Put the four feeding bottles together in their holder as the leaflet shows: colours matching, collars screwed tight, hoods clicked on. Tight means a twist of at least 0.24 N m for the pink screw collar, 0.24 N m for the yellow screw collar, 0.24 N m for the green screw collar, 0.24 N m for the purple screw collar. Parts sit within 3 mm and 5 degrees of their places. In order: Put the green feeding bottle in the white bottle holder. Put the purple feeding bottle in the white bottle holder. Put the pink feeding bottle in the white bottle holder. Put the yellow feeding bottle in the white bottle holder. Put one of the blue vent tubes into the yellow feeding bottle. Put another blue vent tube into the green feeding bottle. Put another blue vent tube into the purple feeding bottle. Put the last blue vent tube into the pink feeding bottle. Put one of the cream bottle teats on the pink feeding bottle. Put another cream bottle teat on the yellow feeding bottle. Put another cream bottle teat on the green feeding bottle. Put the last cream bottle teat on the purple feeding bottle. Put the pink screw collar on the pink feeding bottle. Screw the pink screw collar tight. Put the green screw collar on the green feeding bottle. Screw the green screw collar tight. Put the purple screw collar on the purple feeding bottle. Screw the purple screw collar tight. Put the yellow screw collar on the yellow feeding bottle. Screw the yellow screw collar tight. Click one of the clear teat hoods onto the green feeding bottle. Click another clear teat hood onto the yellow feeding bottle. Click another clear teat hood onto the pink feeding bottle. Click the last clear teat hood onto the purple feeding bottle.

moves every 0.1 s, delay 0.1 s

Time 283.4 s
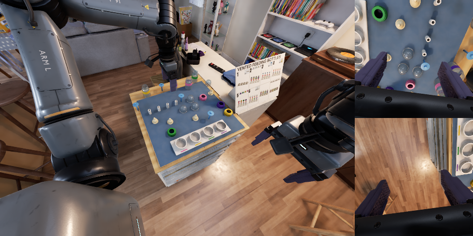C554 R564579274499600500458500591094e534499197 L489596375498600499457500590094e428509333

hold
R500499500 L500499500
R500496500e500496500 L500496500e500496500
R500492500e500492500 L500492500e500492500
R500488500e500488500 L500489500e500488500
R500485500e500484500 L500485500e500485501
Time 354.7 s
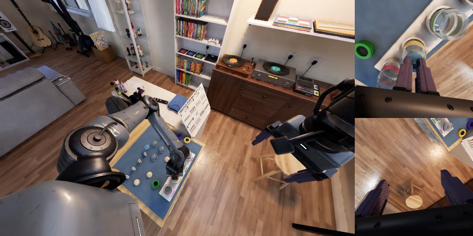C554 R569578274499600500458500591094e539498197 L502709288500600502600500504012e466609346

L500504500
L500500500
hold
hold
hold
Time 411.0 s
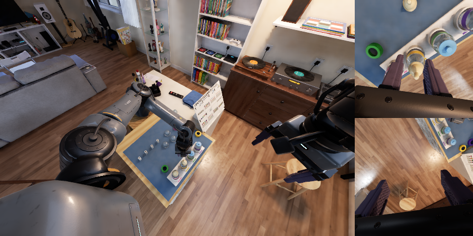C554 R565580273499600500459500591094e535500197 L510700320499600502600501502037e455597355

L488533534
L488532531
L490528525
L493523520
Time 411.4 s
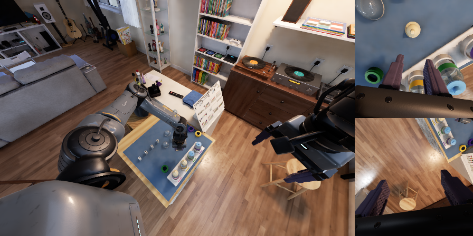C554 R565580273499600500459500591094e535500197 L505715335499600502600501502037e450599355

L496518514e502503499
L497513511
L498509508
L498507506
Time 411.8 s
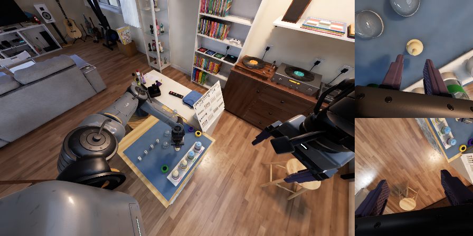C554 R565580273499600500459500591094e535500197 L503723342500600502600500502037e451601354

L500504503
hold
hold
hold
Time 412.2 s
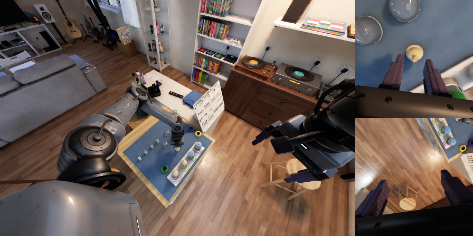C554 R565580273499600500459500591094e535500197 L502725343500600502600500502037e451602353

L500501500
L500503500
L501505500
L501506500
L500506500
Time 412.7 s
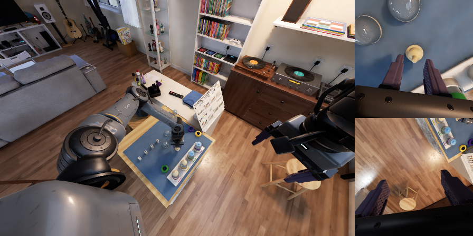C554 R565580273499600500459500591094e535500197 L503726343500600502600500502037e451603353

L500505500
L500505500
L500506499
L500506499
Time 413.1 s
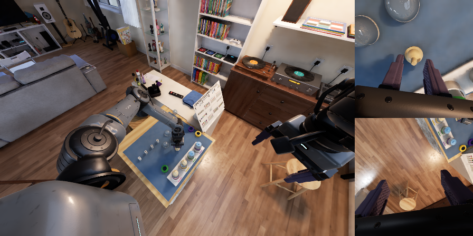C554 R565580273499600500459500591094e535500197 L503729343500600502600500502037e452604352

L501506500
L501506501
L500505500
hold
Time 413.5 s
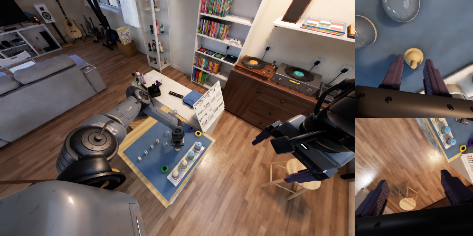C554 R565580273499600500459500591094e535500197 L503731343500600502600500502037e454606351

hold
hold
L500500500500500500469
hold
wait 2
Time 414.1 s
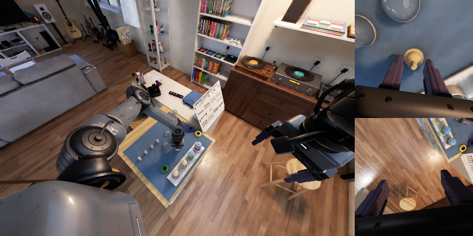C554 R565580273499600500459500591094e535500197 L503732343500600502600500502036e454606351

hold
L500501500
L499499499
L499491499
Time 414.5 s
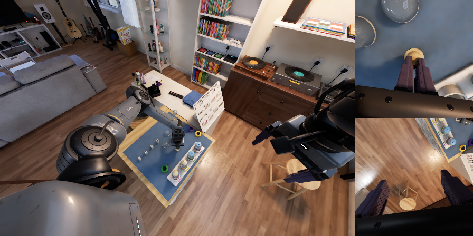C554 R565580273499600500459500591094e535500197 L503731344500600502600500502009e454606351

L501480500500500499496
L503468500
L505461496
L510456491
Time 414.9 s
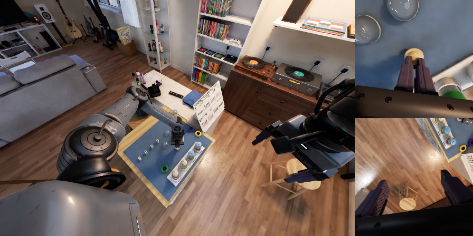C554 R565580273499600500459500591094e535500197 L503723343501600502600499502009e450601354

L517454487
L526459483e515489503
L533467479e526496500
L536478476e532502497
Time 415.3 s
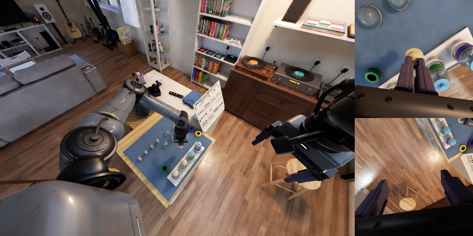C554 R565580273499600500459500591094e535499197 L511704338501600502600499502009e450594356

L532488477
L526496480
L520501485
L514504490
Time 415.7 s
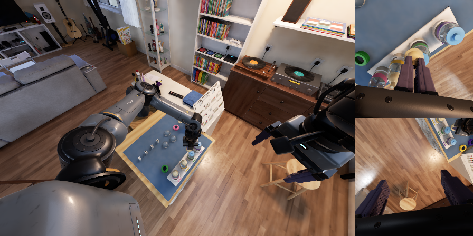C554 R565580273499600499459500591094e535500197 L525698328500600502600500502009e463596354

L508505494
L504505496
L502504498
hold
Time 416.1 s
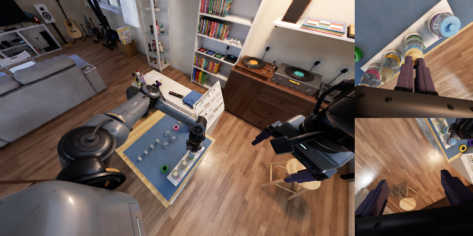C554 R565580273499600500459500591094e535500197 L529700325500600502600500502009e468599352

hold
hold
L500502500
L500504500
L500505499
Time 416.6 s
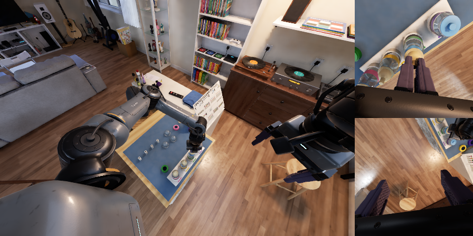C554 R565580273499600500459500591094e535500197 L529700325500600502600500502009e468599352

L500504499
L500505499
L500506500
L500506500
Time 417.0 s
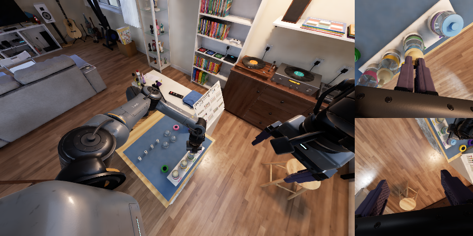C554 R565580273499600500459500591094e535500197 L529702324500600502600500502009e469600352

L500505500
L500505500
L500505500
L500506500
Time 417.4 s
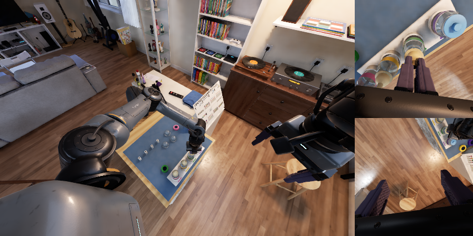C554 R565580273499600500459500591094e535500197 L529705324500600502600500502009e469601351

L500500500
hold
hold
hold
